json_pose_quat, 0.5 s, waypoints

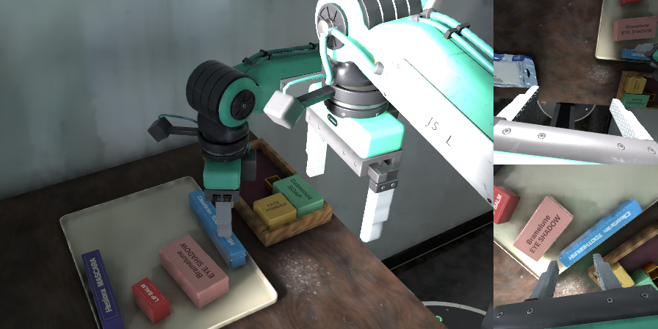R 502 -186 89, 0 0 -100, -41 -91 0, 54. L 424 -9 240, 0 0 -100, 0 -100 0, 110. Camera 696 360 620, -31 -74 -60, -92 39 0
{"right": {"position": [0.502, -0.186, 0.089], "rotation": [0.002, -0.978, 0.210, 0.001], "gripper": 0.054}, "left": {"position": [0.424, -0.009, 0.240], "rotation": [0.001, -1.000, 0.000, 0.001], "gripper": 0.110}}

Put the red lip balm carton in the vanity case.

{"right": {"position": [0.574, -0.161, 0.088], "rotation": [0.001, -0.916, 0.401, 0.000], "gripper": 0.049}}
